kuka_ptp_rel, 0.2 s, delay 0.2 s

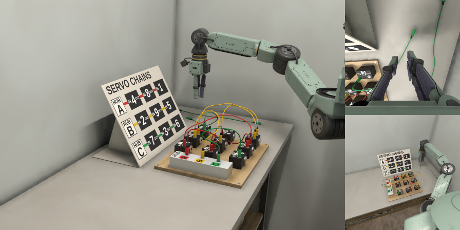R joints 55 116 -94 64 -65 98 14, 793 -221 139, -1 0 -100, -8 -100 0, 22. Torso joints 600. Base. Camera 175 1448 604, 38 -87 -30, -91 -41 3

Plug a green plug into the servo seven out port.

PTP_REL {A1 -1.68, A2 -1.29, A3 -1.55, A4 -3.40, A5 -0.51, A6 -0.22, A7 2.71}
